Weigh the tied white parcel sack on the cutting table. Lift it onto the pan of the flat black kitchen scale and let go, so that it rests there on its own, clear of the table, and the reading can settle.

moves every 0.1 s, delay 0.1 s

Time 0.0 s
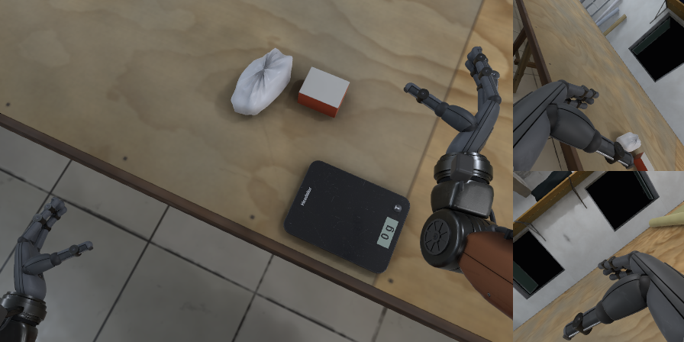C570 R555636333451500587587496549080t513490603i518589604m503590605r489590602e573586230 L428679292574501568565473429081t513510603i518411604m503411605r489410602e417605210

hold
Rt500499500i500502500
Rt500493497i500508496m500505498r500502499
R500500500t499486493i500515491m500512493r500508496
Rt500483489i500518487m500516489r500515490
Rt499486489i500516489m500516488r500516489
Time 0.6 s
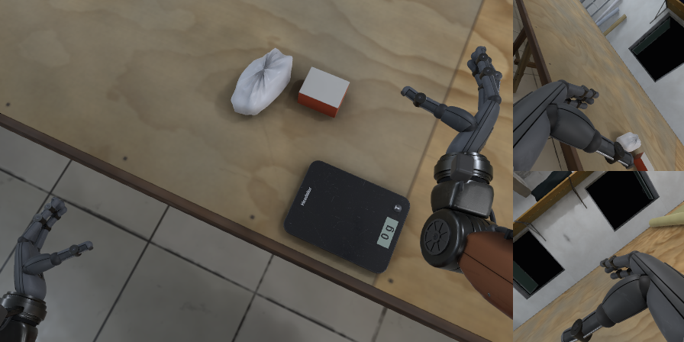C570 R555636333451500587587496549080t512481599i518597601m503597601r489594600e573586230 L428679292574501568565473429081t513510603i518411604m503411605r489410602e417605210

Rt500491491i500511490
Ri500505495m500506495r500508493
Rt501498498i500501498
Rt501500500i500498501m500499501r500501500
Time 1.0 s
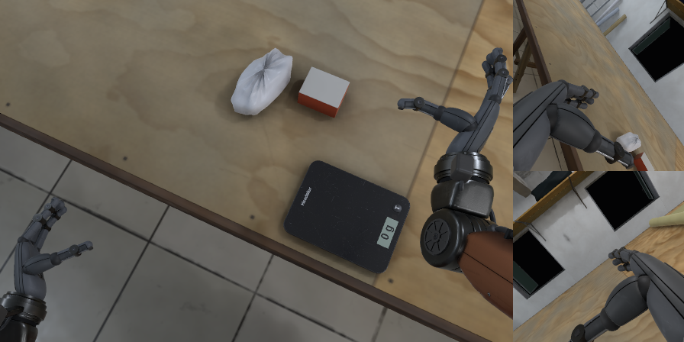C570 R555636333451500587587496549080t512469589i518610590m503610591r489609589e573586230 L428679292574501568565473429081t513510603i518411604m503411605r489410602e417605210

R499501500500500499500t501504504i500494504m500495504r500496504
R497503502500499497500t500504504i500495504
R493507505501497494500t500504504i500496504m500495504r500494504
R489511509501495490500t500503502i500497503m500496503
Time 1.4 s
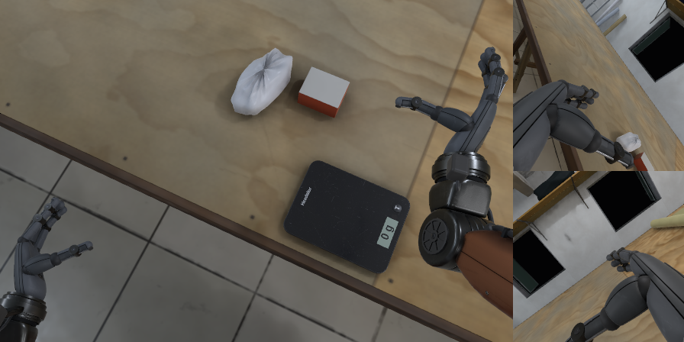C570 R554637334450502586586493550080t513472592i518605593m503606594r489607592e573586231 L428679292574501568565473429081t513510603i518411604m503411605r489410602e417605210

R486515513501494486500
R483518515501494484500t500501500m501500500r500499501
R481519515502493483500t500505503i500494503m500497501
R480519515502492483500t500501501i500499500m500500501
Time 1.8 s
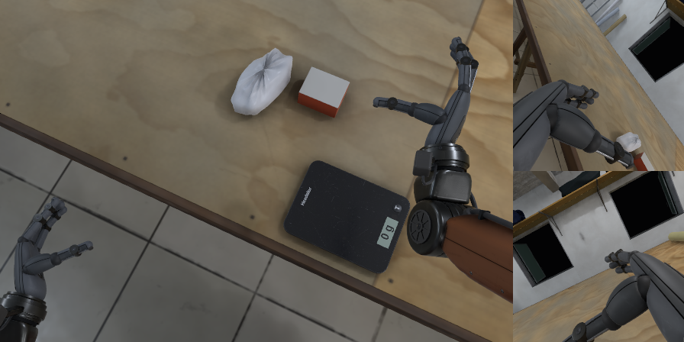C570 R547645339444511582578475557080t513474594i518603596m504603596r489603594e572590240 L428679292574501568565473430081t513510603i518411604m503411605r489410602e417605210

R481519515501492483500t500504502i500496502m500498501
R481520515501493483500t500512506i500493503m500496502
R481520515502493483500t499500500i500501500m500499500
R481519515502493483500t500497499i500504498m500502499
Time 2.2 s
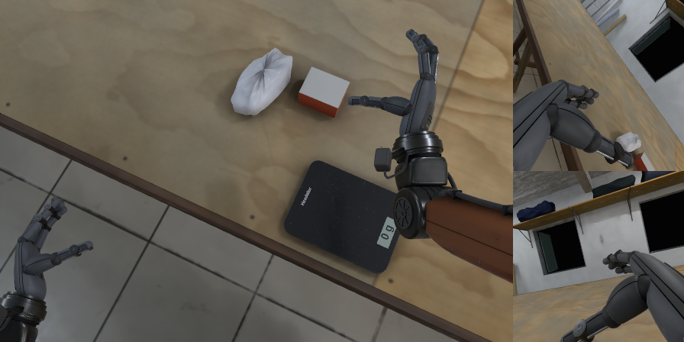C570 R539654346440525576562455564080t513482598i518596599m503600598r489603594e570596251 L428679292574501568565473430081t513510603i518411604m503411605r489410602e417605210

R481519515501493483500
R480519515501492483500t500496498
R480520515501492483500
R480520515501493483500
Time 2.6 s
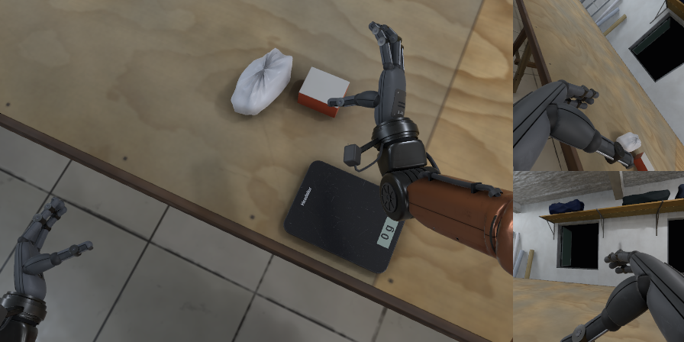C570 R530663352439538570541440569080t513477596i518602596m503603597r489603594e567602259 L428679292574501568565473430081t513510603i518411604m503411605r489410602e417605210

R481520515502493483500
R481520515502493482500
R481520515501493482500
R481520515501493483500
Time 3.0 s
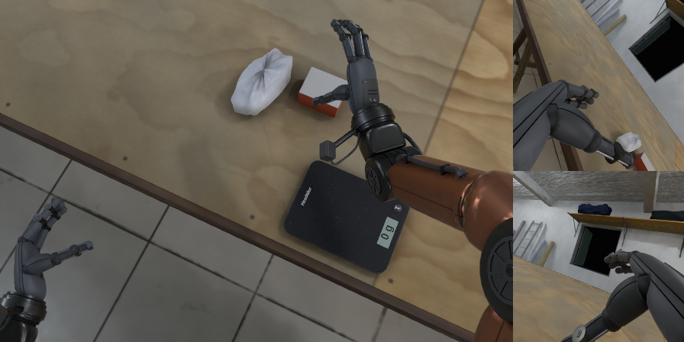C570 R521673359444552565516430570080t513476596i518602596m503603597r489603594e562609266 L428679292574501568565473430081t513510603i518411604m503411605r489410602e417605210

R482521514501493483500
R481521514501492483500
R482521514502492483500
R483522514502493483500
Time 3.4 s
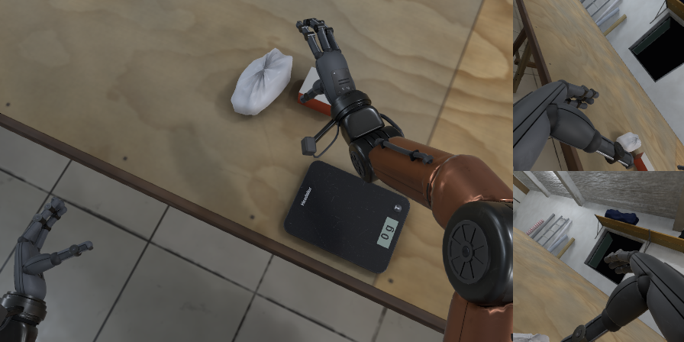C570 R513683365452564560489428568080t513476596i518602596m503603597r489603594e556615272 L428679292574501568565473430081t513510603i518411604m503411605r489410602e417605210

R482522514501493483500
R483523514501493483500
R484524513502493483500
R485525513502493483500
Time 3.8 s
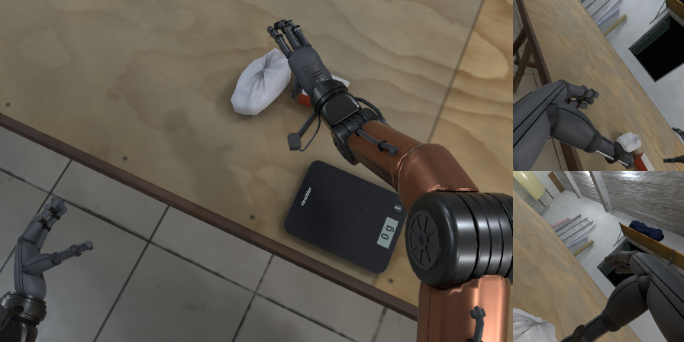C570 R506693371464573557464432564080t513476596i518602596m503603597r489603594e549622276 L428679292574501568565473430081t513510603i518411604m503411605r489410602e417605210

R486525512501493483500
R488524511501494484500
R491522509502494486500
R494519507501495489500
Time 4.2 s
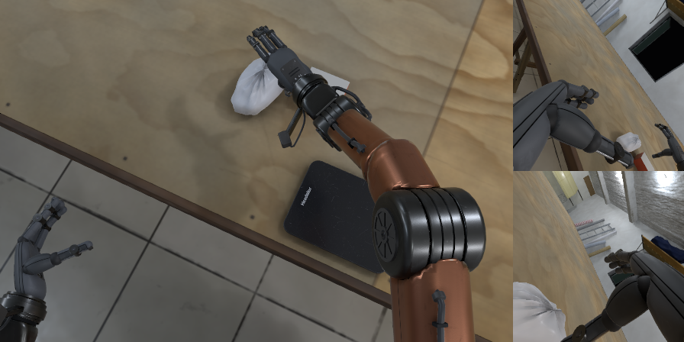C570 R501704376477579556442442558080t513476596i518602596m503603597r489603594e543632280 L428679292574501568565473430081t513510603i518411604m503411605r489410602e417605210

R497514504501497492500
R498508502501498495500
R499503501500499497500
hold
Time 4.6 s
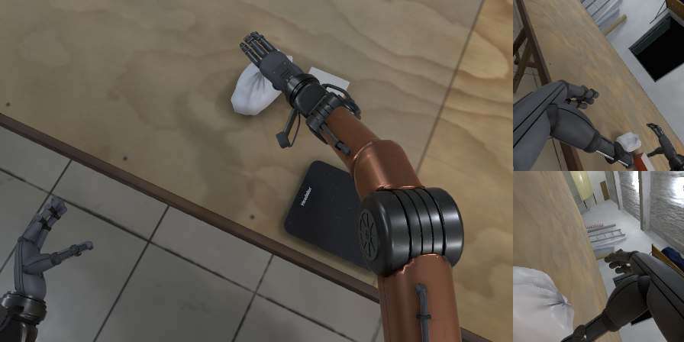C570 R499710378483581557433448554080t513476596i518602596m503603597r489603594e540637282 L428679292574501568565473429081t513510603i518411604m503411605r489410602e417605210

hold
R500504502
R499510504
R498519508
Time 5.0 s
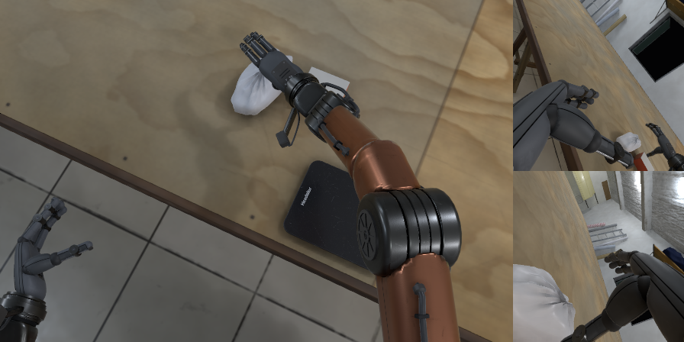C570 R499712379484581556433449554080t513476596i518602596m503603597r489603594e539638282 L428679292574501568565473429081t513510603i518411604m503411605r489410602e417605210

R497526511
R497532510
R498532507
R499526504
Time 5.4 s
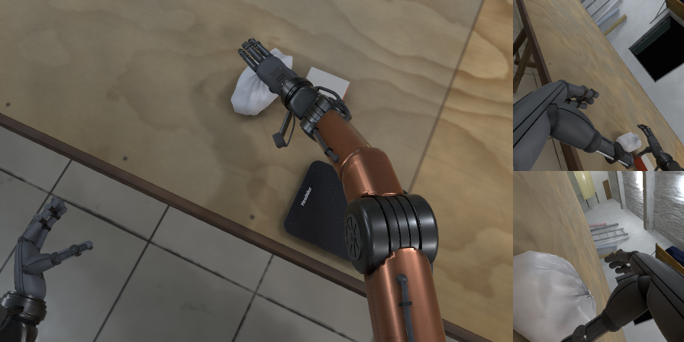C570 R498724383484581556433449554080t513476596i518602596m503603597r489603594e538652284 L428679292574501568565473430081t513510603i518411604m503411605r489410602e417605210

R499520501
R499513500
R500509500
hold
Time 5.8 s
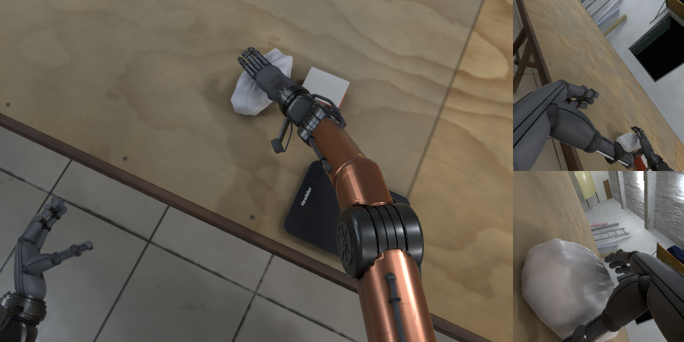C570 R498731383484581556433449554080t513476596i518602596m503603597r489603594e537662284 L428679292574501568565473429081t513510603i518411604m503411605r489410602e417605210

hold
hold
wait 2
Rt500503502i500495504m500495504r500495503
Rt500505503i500495503
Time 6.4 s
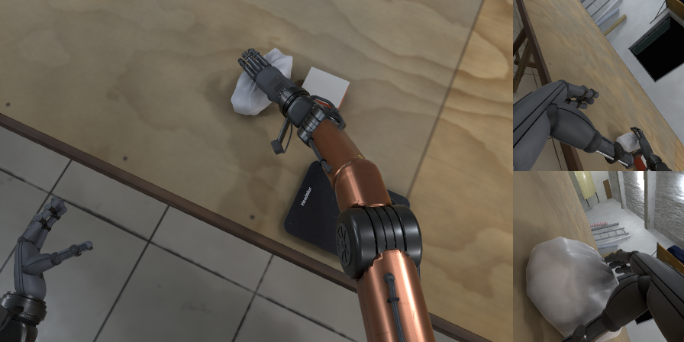C570 R498732383484581556433449554080t513476596i518602596m503603597r489603594e537664284 L428679292574501568565473429081t513510603i518411604m503411605r489410602e417605210

Ri500494504r500495503
Ri500493504m500494503r500496503
Ri500495503m500494503r500496503
Rt500502501i500494503m500495503r500496503
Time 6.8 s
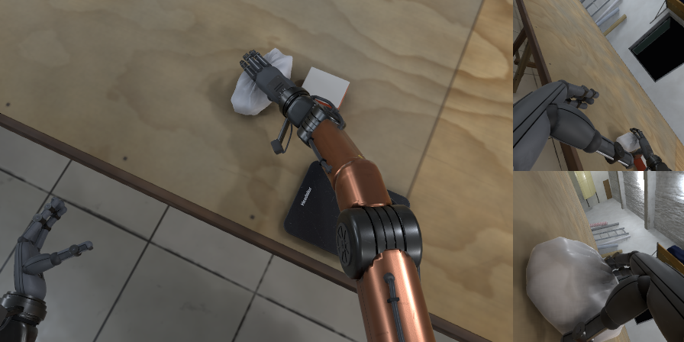C570 R498732383484581556433449554080t513481599i518595601m504596602r490597598e537664284 L428679292574501568565473429081t513510603i518411604m503411605r489410602e417605210

Rt500502502i500495503m500496503r500495503
Rt500503502i500495502m500495502r500494503
Rt500504502i500496502m500495501r500494502
Rt500508503i500497501m500494500r500494501
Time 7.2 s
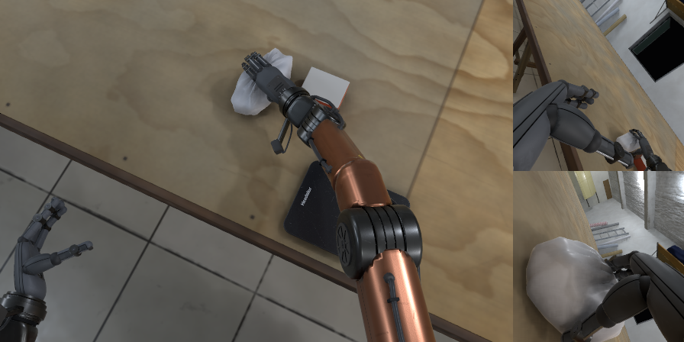C570 R498732383484581556433449554080t513484601i517588604m504590605r490591602e537664284 L428679292574501568565473429081t513510603i518411604m503411605r489410602e417605210

Rm500494501r500495500
Ri500494500m500494500r500495500
Rt500501500i500494500m500494500r500495500
Rt500498499i500499500m500495500r500495500
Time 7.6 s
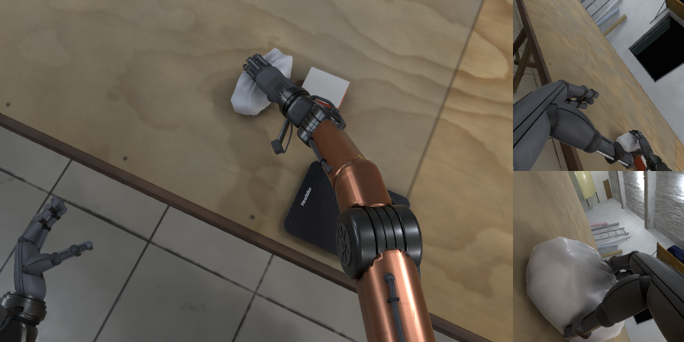C570 R498732383484581556433449554080t512489603i517585605m504583605r490584602e537664284 L428679292574501568565473429081t513510603i518411604m503411605r489410602e417605210

Rm500499500r500495500
Rt500517504i500489502m500496500r500494500
Rt501535504i500477501m500490500
Rt502549499i500470499m500485499
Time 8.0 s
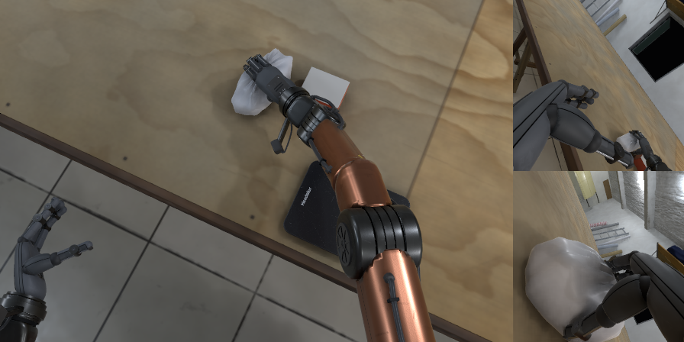C570 R498732383484581556433449554079t512490603i517583605m504581605r490578602e537664284 L428679292574501568565473429081t513510603i518411604m503411605r489410602e417605210

Rr500493500
Rt502550498i499468497m500482498r500492500
R500500500i499468497r500492500
Rr500492500
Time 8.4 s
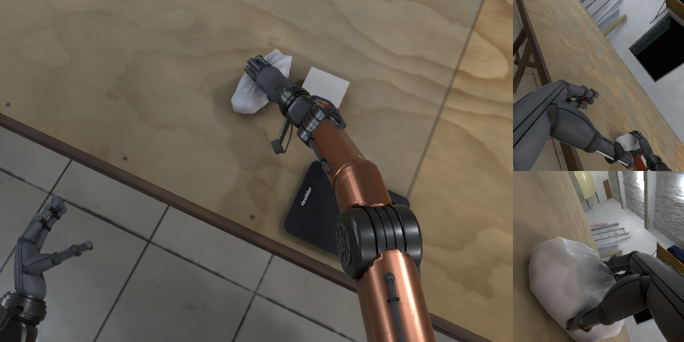C570 R498732383484581556433449554068t513497605i517579605m504577605r490574602e537664284 L428679292574501568565473429081t513510603i518411604m503411605r489410602e417605210

Rr500492500
hold
R500495499i500472496r501492499
R500489499t500541495r500496500
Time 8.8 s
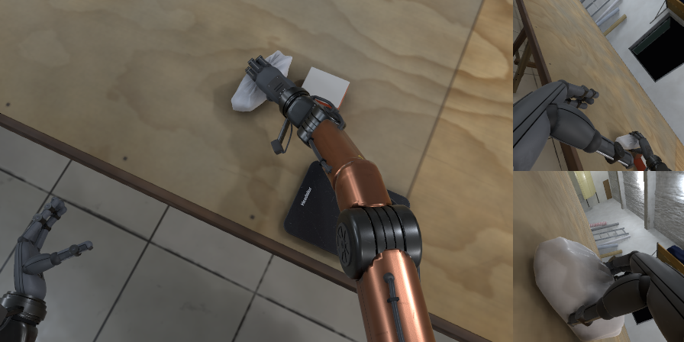C570 R498732383484581556433449554059t514502606i517575606m503573605r489570602e537664284 L428679292574501568565473430081t513510603i518411604m503411605r489410602e417605210

R501478499r500501500
R502471497
R504468493e501462498
R506472489t501538495r500498500
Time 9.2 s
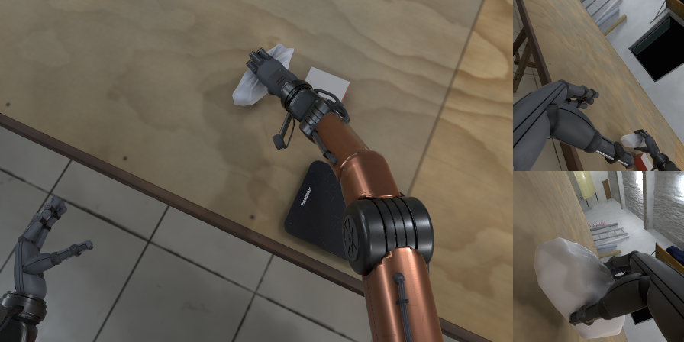C570 R498723382484581556433449554056t512504606i517573606m504572605r489571602e538655284 L428679292574501568565473429081t513510603i518411604m503411605r489410602e417605210

R506480489t501539494i500472495m500486497r500493499
R504488491t502540492
R503495495
hold
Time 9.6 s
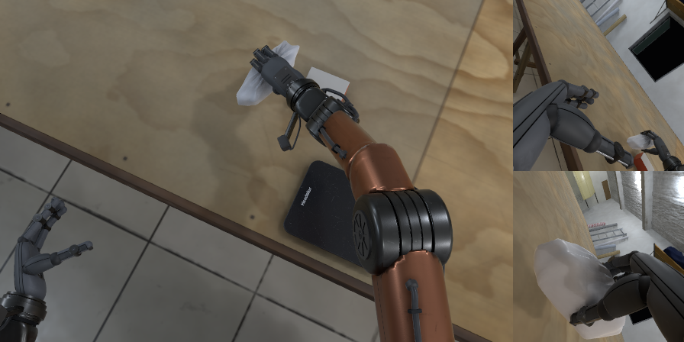C570 R500716378484581556433449554054t511503606i518571606m504570605r489568602e539643283 L428679292574501568565473429081t513510603i518411604m503411605r489410602e417605210

Ri499475495m500489498r500497500
hold
R501498499
R503497495
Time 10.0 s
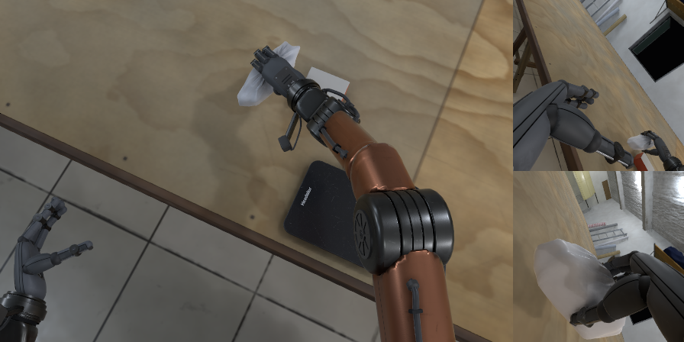C570 R501716378484581556433449554054t511503606i518571606m504569605r489568602e539642283 L428679292574501568565473429081t513510603i518411604m503411605r489410602e417605210

R506496489
R511495478500502500500
R516494468500503500500t504541492r500498500
R520493460499503499500
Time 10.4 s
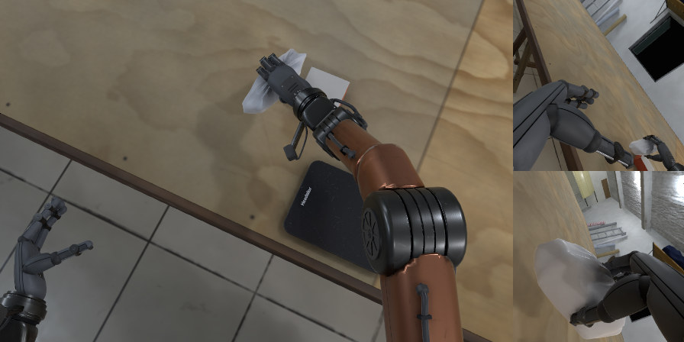C570 R504715372485581557434449555054t511503606i518571606m504569605r489568602e540637281 L428679292574501568565473429081t513510603i518411604m503411605r489410602e417605210

R523494455499503499500
R525496452499503500500
R524498452499503500500
R525499452499503500500
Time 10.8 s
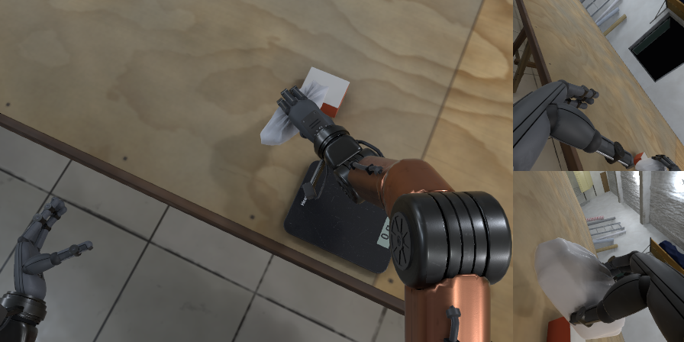C570 R514713353488582556437450559054t512503606i518571606m504569605r489568602e544623276 L428679292574501568565473429081t513510603i518411604m503411605r489410602e417605210

R524500452498503499500
R525501452498503499500e509484490
R524503452499503500500
R524507453499503500500
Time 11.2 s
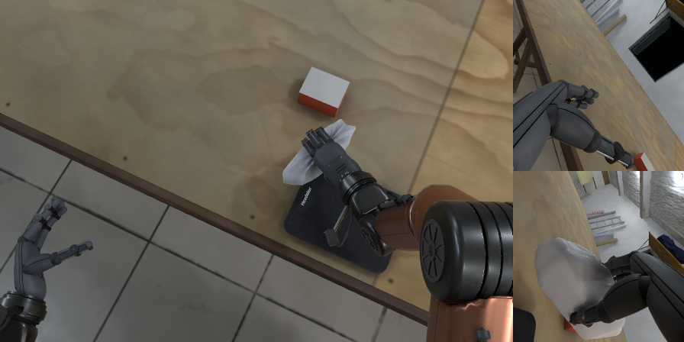C570 R525713332491583556439451562054t513503606i518571606m504569605r489568602e549614272 L428679292574501568565473429081t513510603i518411604m503411605r489410602e417605210

R523513456499503500500
R519519464499502500500
R514524473499501499500
R508523484
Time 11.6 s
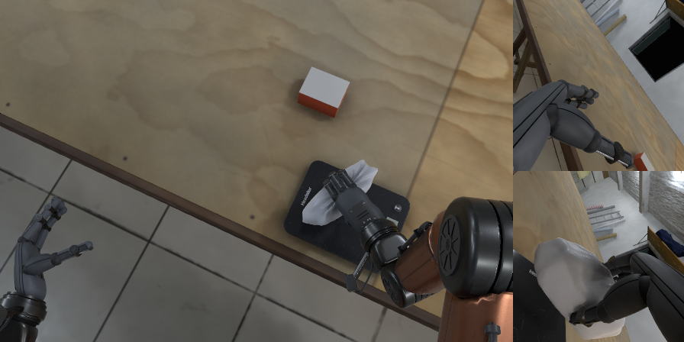C570 R535720315493583555441452565054t513503606i518571606m504569605r489568602e554616272 L428679292574501568565473429081t513510603i518411604m503411605r489410602e417605210

R503519492
R501513497
R501509499
Rt502540493i499475495m500490499r500499500
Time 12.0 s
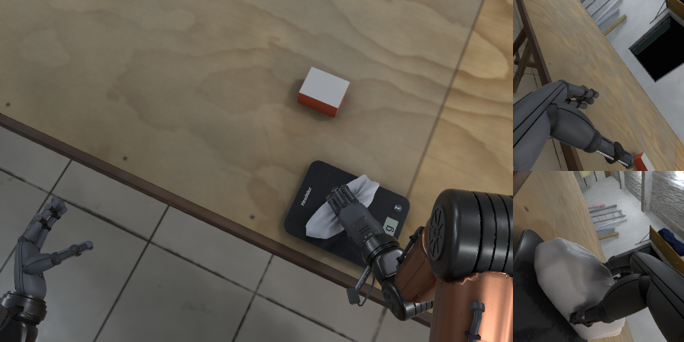C570 R536727312494583555441453566054t513503606i518571606m504569605r489568602e555624277 L428679292574501568565473429081t513510603i518411604m503411605r489410602e417605210

R500502499
hold
hold
Rt501530496i499480497m500492499
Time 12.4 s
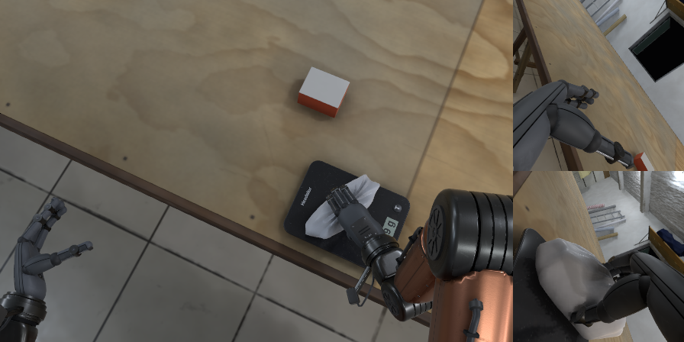C570 R536728312493583555441452565054t513504606i517571605m503569605r489568602e555626277 L428679292574501568565473429081t513510603i518411604m503411605r489410602e417605210

Rt500510500i500493500m500497500
Rt500499500i500501500m500501500r500501500
Rt500497500i501503500m500503500r500504500
Rt500496500i500505500m500505500r500506500
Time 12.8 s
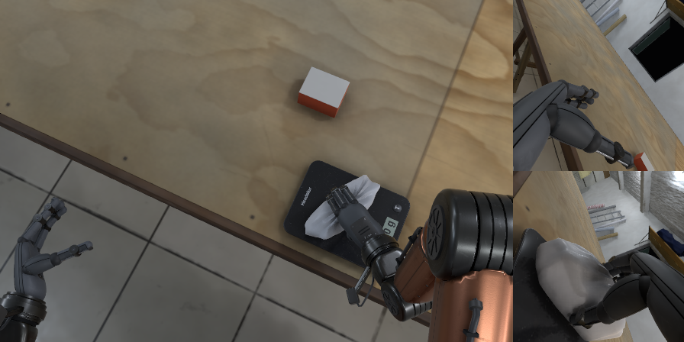C570 R536728312493583555441452565058t513501606i517573605m503571605r489568602e555626277 L428679292574501568565473429081t513510603i518411604m503411605r489410602e417605210

Rt500485495i500521496m500522498r500522498
Rt500473486i500534486m500536488r500535490
Rt499472482r500529490
Rt499484489i501515490m500517490r501517492
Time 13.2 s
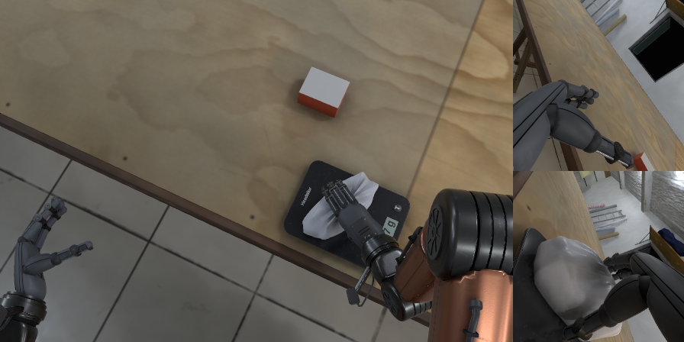C570 R536728312494584555441453566080t513481599i517599599m503598600r489596598e555626277 L428679292574501568565473429081t513510603i518411604m503411605r489410602e417605210

Rt500497497i500503497m500504496r500507495
R500499500i500499500
R500494500
R500487499
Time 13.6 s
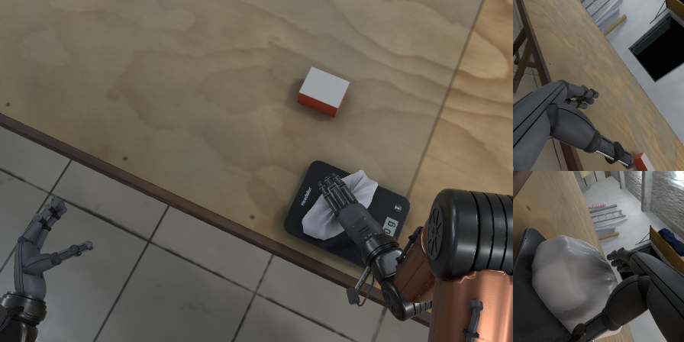C570 R536728312494584555441453566080t513472592i517607593m503607594r489607591e555626277 L428679292574501568565473429081t513510603i518411604m503411605r489410602e417605210

R500474499
R501462499
R508455496500501501500
R516454491
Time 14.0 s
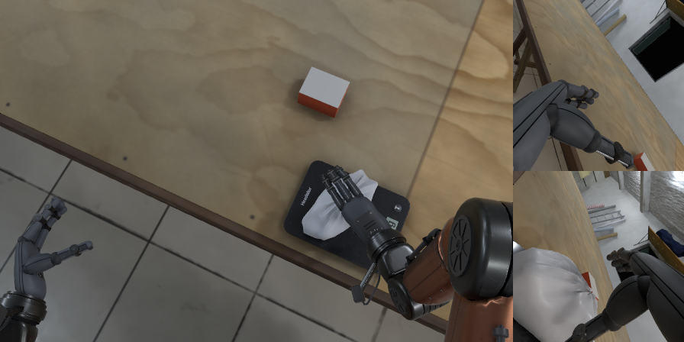C570 R537715312494583555441453566080t513473592i517607593m503607594r489607591e556615271 L428679292574501568565473429081t513510603i518411604m503411605r489410602e417605210

R527461486
R535471483e523473466
R534479485
R528485488
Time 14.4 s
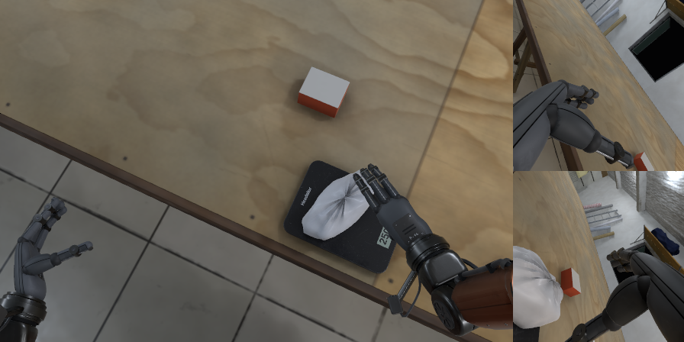C570 R549700306494583555442452566080t513473592i517607593m503607594r489607591e565599256 L428679292574501568565473429081t513510603i518411604m503411605r489410602e417605210

R519490491
R511494494
R505497498
hold
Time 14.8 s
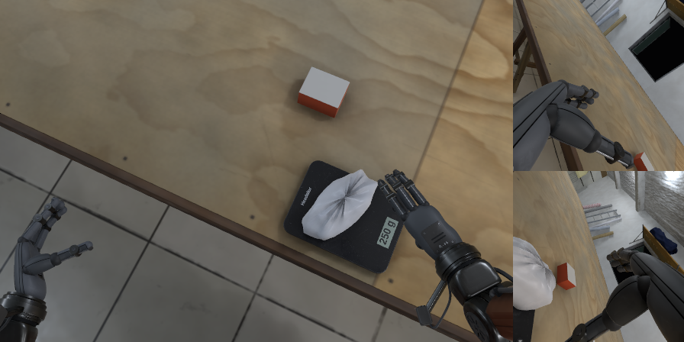C570 R557696303494584555442452566080t513473592i517607593m503607594r489607591e571595248 L428679292574501568565473429081t513510603i518411604m503411605r489410602e417605210

hold
hold
hold
hold
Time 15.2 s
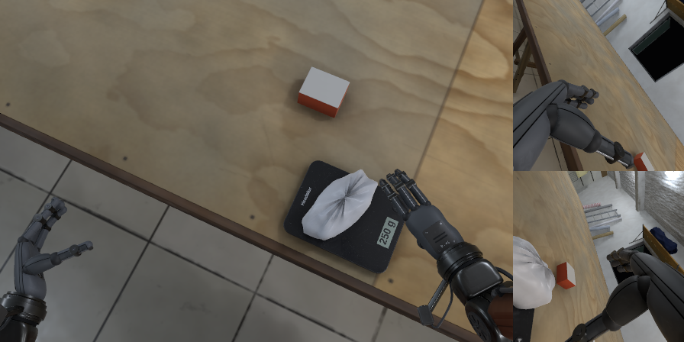C570 R557696303494584555442453566080t513473592i517607593m503607594r489607591e571595248 L428679292574501568565473429081t513510603i518411604m503411605r489410602e417605210

hold
hold
hold
hold
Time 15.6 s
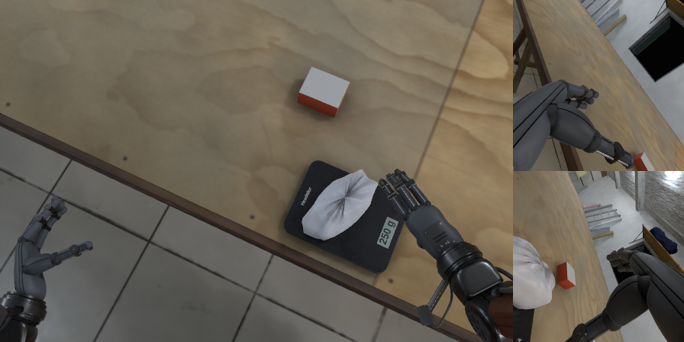C570 R557696303494584555442453566080t513473592i517607593m503607594r489607591e571595248 L428679292574501568565473429081t513510603i518411604m503411605r489410602e417605210

done
